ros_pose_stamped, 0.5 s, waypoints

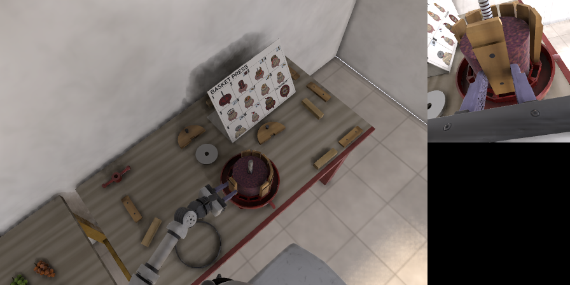R 559 -276 871, 0 -93 -38, -100 0 0, 35. Base. Camera 214 -37 2147, 38 -22 -90, -63 -77 -8
pose: {position: {x: 0.5590, y: -0.2758, z: 0.8707}, orientation: {x: 0.588, y: -0.586, z: 0.395, w: 0.394}}
gripper: {position: 0.0351}
base: {forward: 0.0000, left: 0.0000, turn_left: 0.000}

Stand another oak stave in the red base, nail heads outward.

pose: {position: {x: 0.5607, y: -0.2792, z: 0.8594}, orientation: {x: 0.589, y: -0.587, z: 0.392, w: 0.393}}
gripper: {position: 0.0292}
base: {forward: 0.0004, left: 0.0000, turn_left: -0.001}
